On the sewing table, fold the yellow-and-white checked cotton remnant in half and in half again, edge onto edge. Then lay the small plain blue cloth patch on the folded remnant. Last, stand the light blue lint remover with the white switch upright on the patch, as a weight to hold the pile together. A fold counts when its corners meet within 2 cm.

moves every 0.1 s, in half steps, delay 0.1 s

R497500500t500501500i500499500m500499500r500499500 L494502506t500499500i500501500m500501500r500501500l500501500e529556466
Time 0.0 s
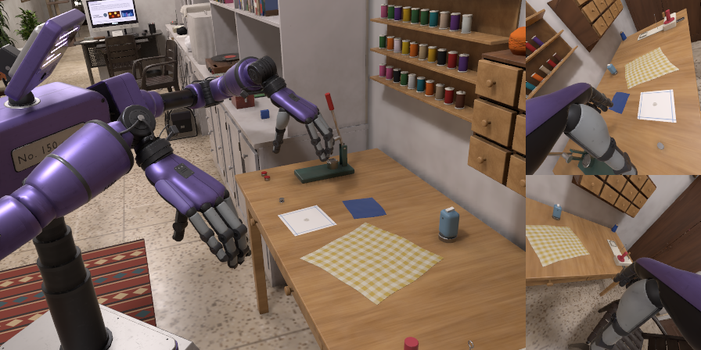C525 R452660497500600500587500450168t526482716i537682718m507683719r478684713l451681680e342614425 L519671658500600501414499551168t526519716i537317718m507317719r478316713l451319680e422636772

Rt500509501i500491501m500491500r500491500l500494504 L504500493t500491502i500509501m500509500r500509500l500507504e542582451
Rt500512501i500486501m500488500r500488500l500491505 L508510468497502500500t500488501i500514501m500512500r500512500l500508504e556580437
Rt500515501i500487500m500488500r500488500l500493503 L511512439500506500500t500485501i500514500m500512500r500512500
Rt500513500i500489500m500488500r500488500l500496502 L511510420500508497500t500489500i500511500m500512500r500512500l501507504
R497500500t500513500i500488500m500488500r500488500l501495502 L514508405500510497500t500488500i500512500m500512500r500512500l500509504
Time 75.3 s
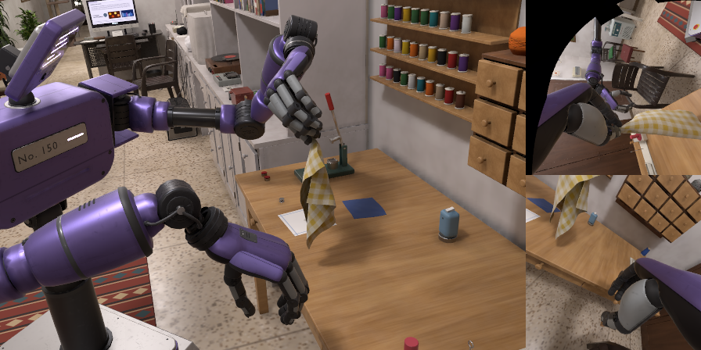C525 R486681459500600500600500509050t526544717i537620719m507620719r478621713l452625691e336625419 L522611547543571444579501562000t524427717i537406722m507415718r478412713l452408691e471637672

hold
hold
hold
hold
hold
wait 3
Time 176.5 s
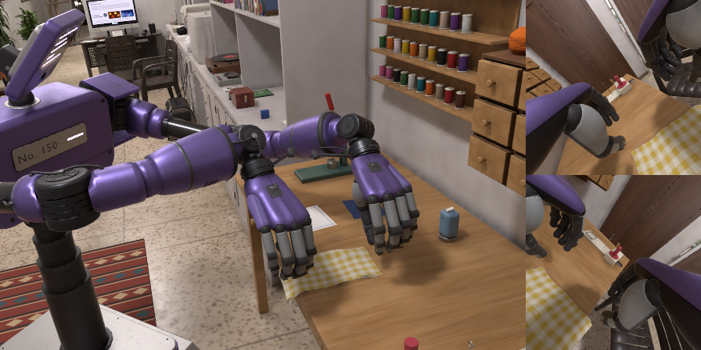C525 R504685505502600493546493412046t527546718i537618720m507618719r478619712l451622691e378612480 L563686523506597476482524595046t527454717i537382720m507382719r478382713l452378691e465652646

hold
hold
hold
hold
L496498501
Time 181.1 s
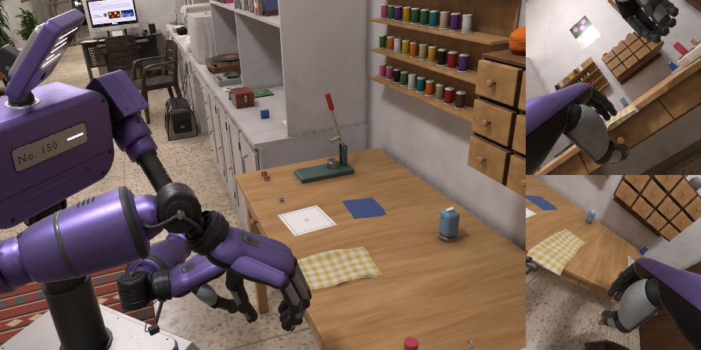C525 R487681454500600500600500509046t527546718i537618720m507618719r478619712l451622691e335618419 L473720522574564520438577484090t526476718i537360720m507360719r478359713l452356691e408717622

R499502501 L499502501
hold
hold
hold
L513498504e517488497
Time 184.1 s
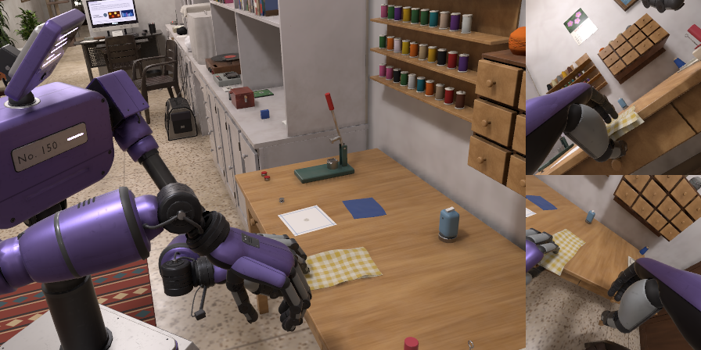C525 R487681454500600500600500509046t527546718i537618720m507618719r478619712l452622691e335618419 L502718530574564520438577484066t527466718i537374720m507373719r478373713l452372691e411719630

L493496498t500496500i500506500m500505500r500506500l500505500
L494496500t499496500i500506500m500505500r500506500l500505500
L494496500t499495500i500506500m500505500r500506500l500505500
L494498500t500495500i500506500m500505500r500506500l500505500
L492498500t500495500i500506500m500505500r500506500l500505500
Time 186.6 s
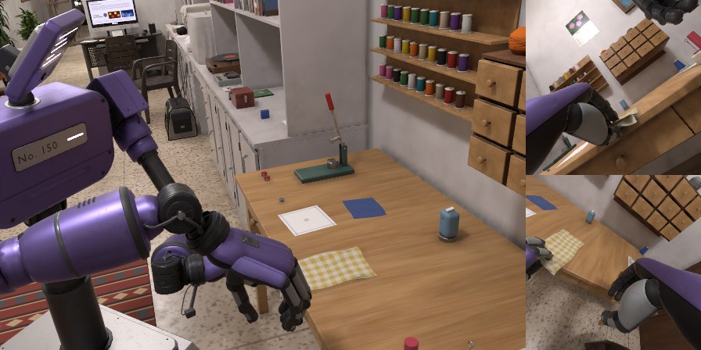C525 R487681454500600500600500509046t527546718i537618720m507618719r478619712l451622691e335618419 L497714528574564520438577484001t527431718i537402720m506404720r478411713l452408691e409719628

Lt502471490i498518494m501510496r500501500l499501500
hold
hold
hold
L499504501
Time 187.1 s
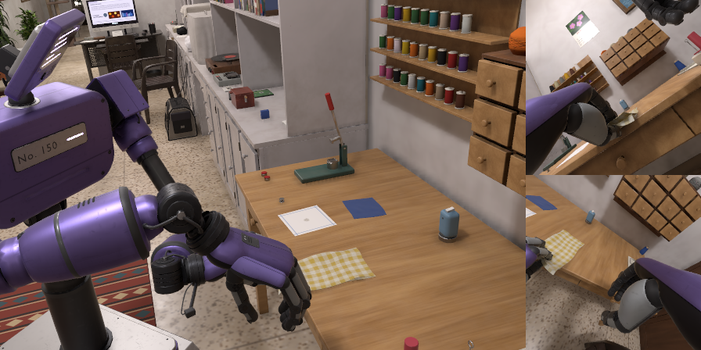C525 R487681454500600500600500509046t527546718i537618720m507618719r478619712l451622691e335618419 L497714528575564520439577484000t527428717i536403721m507406719r478411713l452409691e409719628

hold
hold
hold
hold
hold
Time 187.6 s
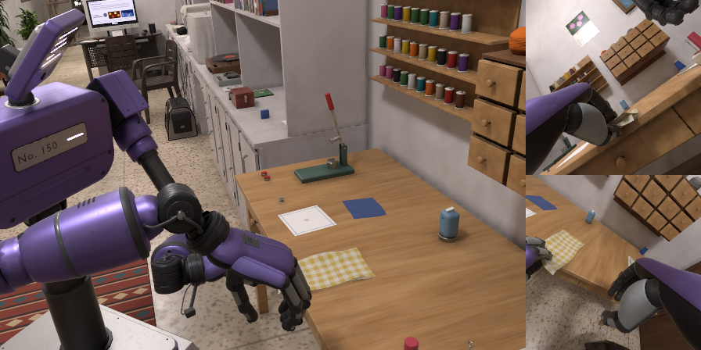C525 R487681454500600500600500509046t527546718i537618720m507618719r478619712l451622691e335618419 L497714528575564520439577484000t527428717i536403721m507406719r478411713l452409691e409719628

L499494501500500503500
L501484501499500504500
L501472501498500507500e513484485
L501464501497500508500e516482482
L501464501497500508500
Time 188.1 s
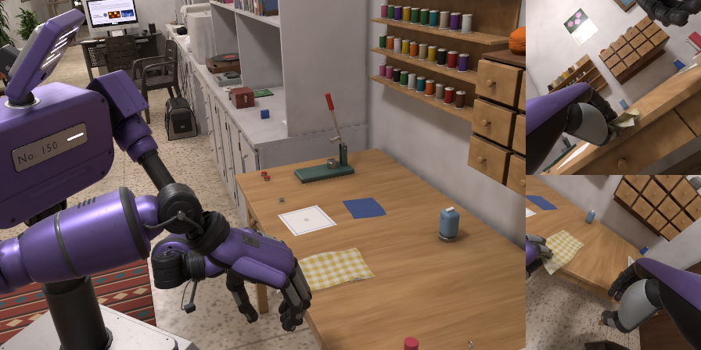C525 R487681454500600500600500509046t527546718i537618720m507618719r478619712l451622691e335618419 L497711529573566519436575484000t527428717i536403721m507407719r478411713l452409691e411718628

L501470501498500507500
L500478500
L500484500499500501500
hold
hold
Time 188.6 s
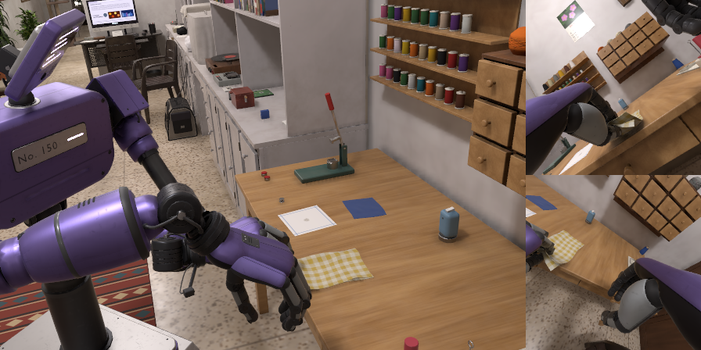C525 R487681454500600500600500509046t527546718i537618720m507618719r478619712l452622691e335618419 L497704529569571518432571482000t527427717i536403721m507407719r478411713l452409691e412716625

L497500500
hold
hold
L499500501
hold
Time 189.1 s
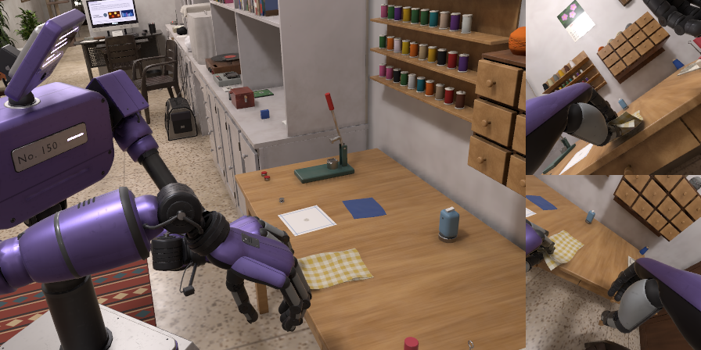C525 R487681454500600500600500509046t527546718i537618720m507618719r478619712l451622691e335618419 L497704529569571518432571482000t527427717i536403721m507407719r478411713l452409691e412716625

L499500501
hold
L499500501
hold
hold
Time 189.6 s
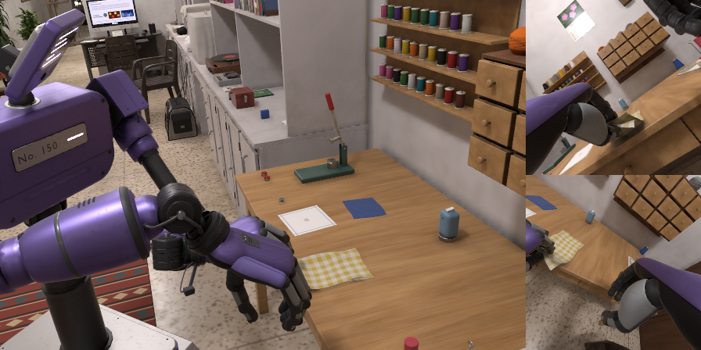C525 R487681454500600500600500509046t527546718i537618720m507618719r478619712l452622691e335618419 L498704529569571517432571482000t527427717i536403721m507407719r478411713l452409691e413716625

hold
hold
hold
hold
hold
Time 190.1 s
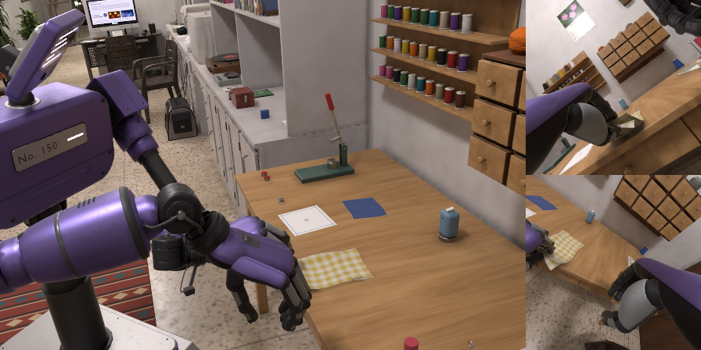C525 R487681454500600500600500509046t527546718i537618720m507618719r478619712l451622691e335618419 L498704529569571518432571482000t527427717i536403721m507407719r478411713l452409691e413716626

hold
hold
hold
hold
hold
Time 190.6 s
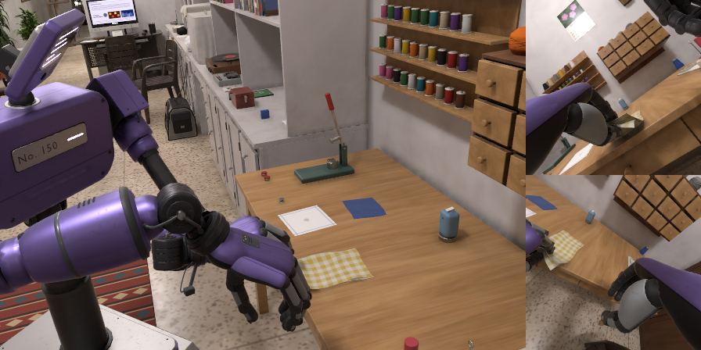C525 R487681454500600500600500509046t527546718i537618720m507618719r478619712l451622691e335618419 L498704529569571518432571482000t527427717i536403721m507407719r478411713l452409691e413716626

hold
hold
hold
hold
hold
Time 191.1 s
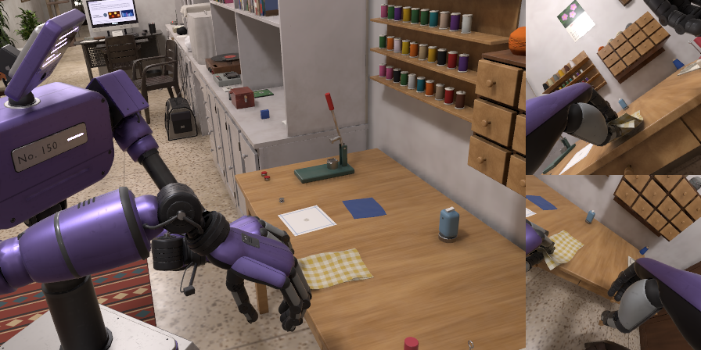C525 R487681454500600500600500509046t527546718i537618720m507618719r478619712l451622691e335618419 L498704529569571518432571482000t527427717i536403721m507407719r478411713l452409691e413716626

hold
hold
hold
hold
hold
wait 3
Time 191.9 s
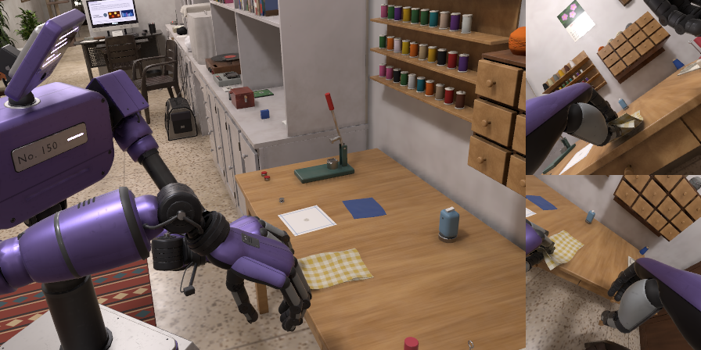C525 R487681454500600500600500509046t527546718i537618720m507618719r478619712l451622691e335618419 L498704529569571518432571482000t527427717i536403721m507407719r478411713l452409691e413716626

hold
hold
hold
hold
hold
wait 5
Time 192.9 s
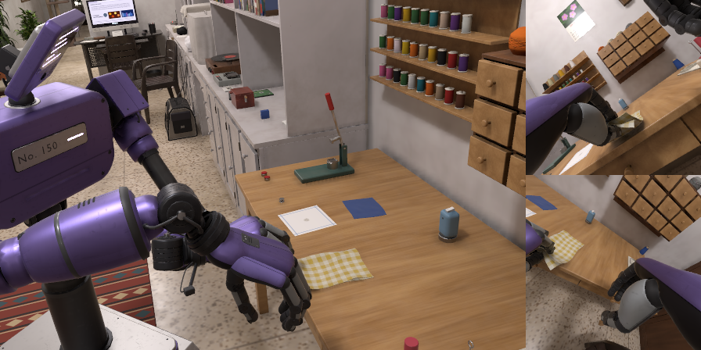C525 R487681454500600500600500509046t527546718i537618720m507618719r478619712l451622691e335618419 L498704529569571518432571482000t527427717i536403721m507407719r478411713l452409691e413716626

hold
hold
hold
hold
hold
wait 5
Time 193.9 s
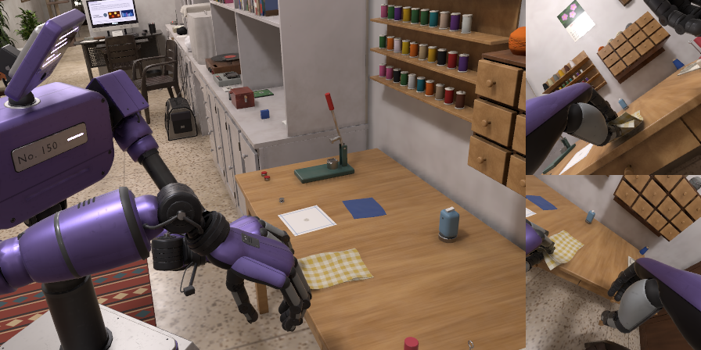C525 R487681454500600500600500509046t527546718i537618720m507618719r478619712l452622691e335618419 L498704529569571518432571482000t527427717i536403721m507407719r478411713l452409691e413716626

hold
hold
hold
hold
hold
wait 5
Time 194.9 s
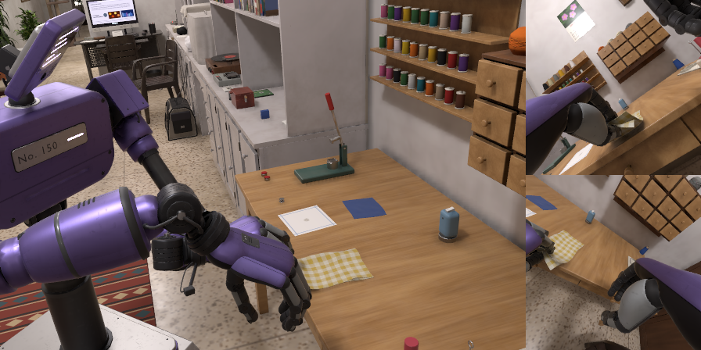C525 R487681454500600500600500509046t527546718i537618720m507618719r478619712l452622691e335618419 L498704529569571518432571482000t527427717i536403721m507407719r478411713l452409691e413716626

hold
hold
hold
hold
hold
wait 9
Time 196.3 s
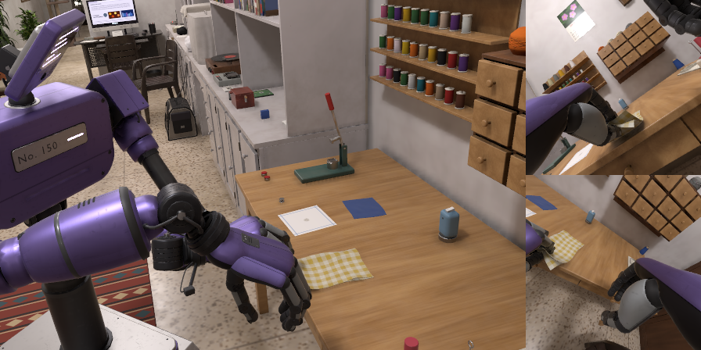C525 R487681454500600500600500509046t527546718i537618720m507618719r478619712l452622691e335618419 L498704529569571518432571482000t527427717i536403721m507407719r478411713l452409691e413716626

hold
hold
hold
hold
hold
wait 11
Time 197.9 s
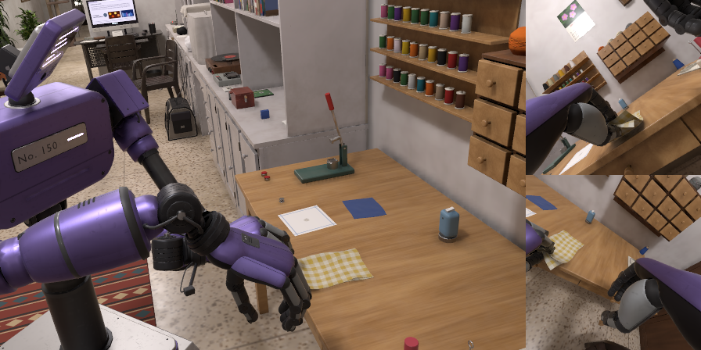C525 R487681454500600500600500509046t527546718i537618720m507618719r478619712l451622691e335618419 L498704529569571518432571482000t527427717i536403721m507407719r478411713l452409691e413716626

hold
hold
hold
hold
hold
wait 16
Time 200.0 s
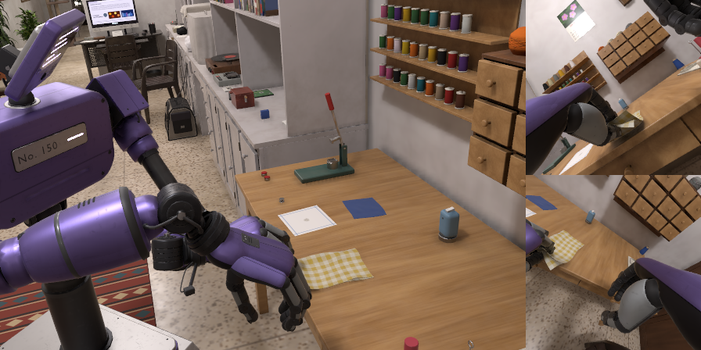C525 R487681454500600500600500509046t527546718i537618720m507618719r478619712l451622691e335618419 L498704529569571518432571482000t527427717i536403721m507407719r478411713l452409691e413716626

hold
hold
hold
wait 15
L504488501497500508500
L513478504495500518500
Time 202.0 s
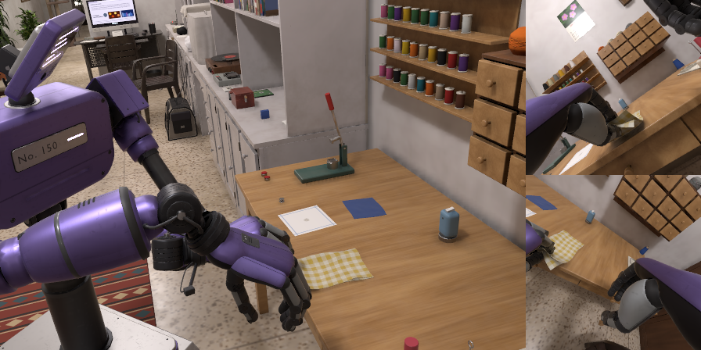C525 R487681454500600500600500509046t527546718i537618720m507618719r478619712l451622691e335618419 L498704529568571517431570482000t527427717i536403721m507407719r478411713l452409691e413716626

L524466507494500528500e533460474
L530464510491500534500e551446475
L537460512490500535500e547446471
L539466512491500537500e534454469
L544470513492502535500e540448475
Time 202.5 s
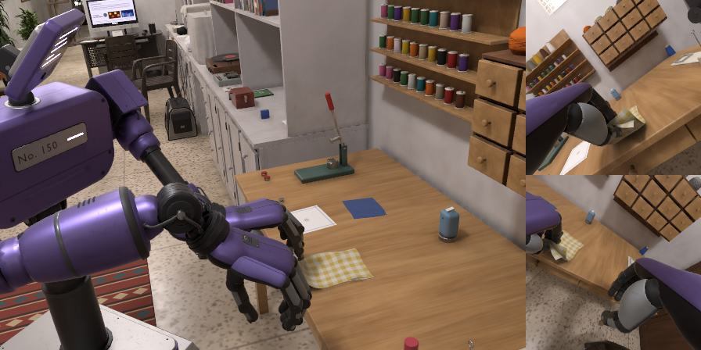C525 R487681454500600500600500509046t527546718i537618720m507618719r478619712l452622691e335618419 L504697531545589512414547478000t527427717i536403721m507407719r478411713l452409691e420707621

L548472515491502534500e544446479
L552474516490502532500e548442487
L555480516491504531500e544444488
L559486518492504530500e537446486
L559496518490504530500e531450486
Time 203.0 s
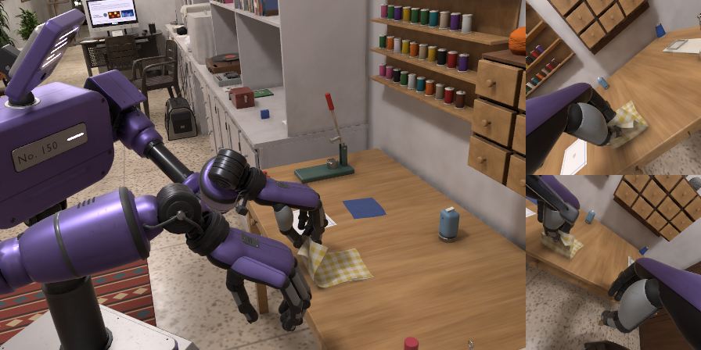C525 R487681454501600500600499509046t527546718i537618720m507618719r478619712l451622691e335618419 L516692534513599504403513478000t527427717i536403721m507407719r478411713l452409691e432693616

L559508518491504525500
L556516518493504521500
L553524518493504518500
L552528516494504517500
L549536516494502517500
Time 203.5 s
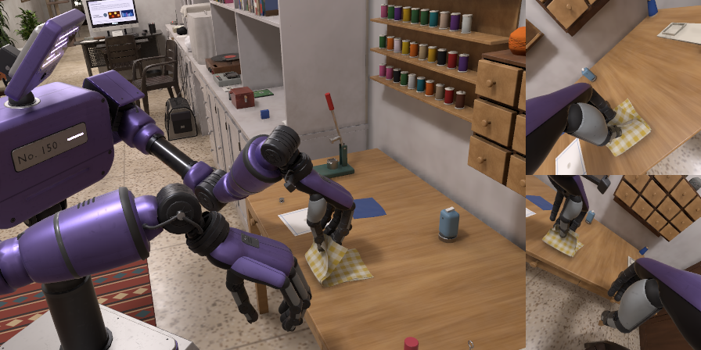C525 R487681454501600500600499509046t527546718i537618720m507618719r478619712l451622691e334618418 L530695537484599499403484483000t527427717i536403721m507407719r478411713l452409691e440680614

L544540513494500514500
L535538513494500511500
L527534510496500507500
L520526509496500501500
L511520506497498500500
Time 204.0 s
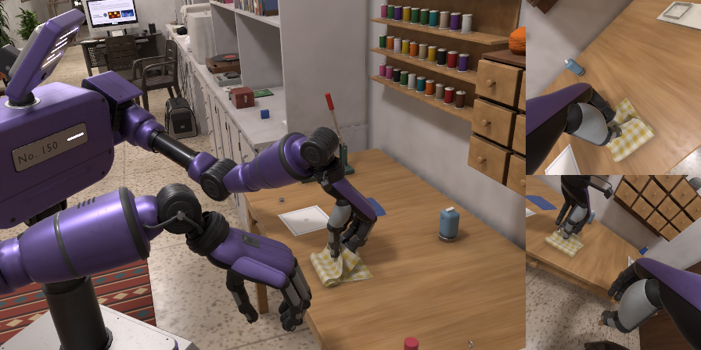C525 R487681454501600500600499509046t527546718i537618720m507618719r478619712l452622691e334618418 L539704540466594496407465486000t527427717i536403721m507407719r478411713l452409691e446670613

L504510504
hold
L497502500500500494500
L499502501
L499502501
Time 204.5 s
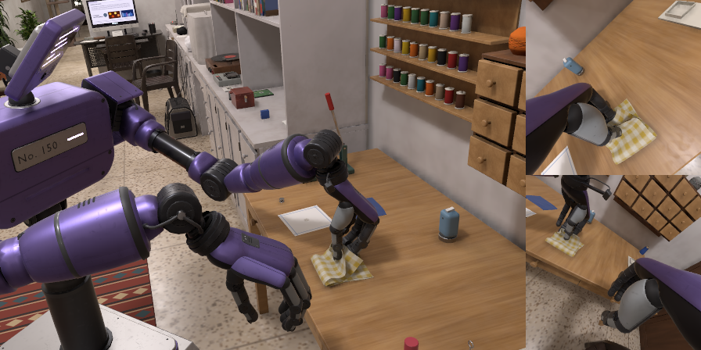C525 R487681454500600500600500509046t527546718i537618720m507618719r478619712l451622691e335618419 L541706540466594494407466486000t527427717i536403721m507407719r478411713l452409691e446670614

hold
hold
hold
L501498501l500499500
L503498503500500497500t501489494i500507496m500498498r499491501l499491501
L506498503501500496500t500515500i500489499m500481500r500478501l498481502
